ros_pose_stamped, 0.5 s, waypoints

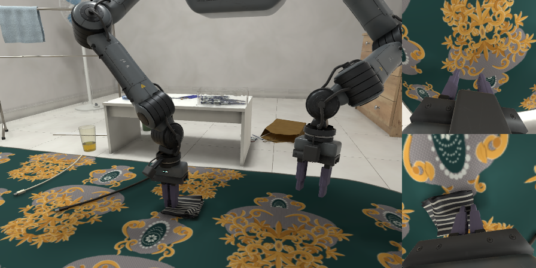R 316 -126 162, 0 1 -100, -3 -100 -1, 11. L 316 247 258, 8 -4 -100, -41 -91 0, 44. Base. Camera 977 156 584, -92 -26 -29, -27 96 -1
right_pose: {position: {x: 0.3156, y: -0.1261, z: 0.1621}, orientation: {x: -1.000, y: 0.016, z: 0.001, w: 0.004}}
right_gripper: {position: 0.0110}
left_pose: {position: {x: 0.3155, y: 0.2472, z: 0.2577}, orientation: {x: 0.976, y: -0.211, z: 0.044, w: 0.010}}
left_gripper: {position: 0.0439}
base: {forward: 0.0000, left: 0.0000, turn_left: 0.000}

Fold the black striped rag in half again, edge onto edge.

right_pose: {position: {x: 0.3148, y: -0.1199, z: 0.1591}, orientation: {x: -1.000, y: 0.016, z: 0.001, w: 0.004}}
right_gripper: {position: 0.0059}
left_pose: {position: {x: 0.3153, y: 0.2479, z: 0.2581}, orientation: {x: 0.976, y: -0.211, z: 0.044, w: 0.009}}
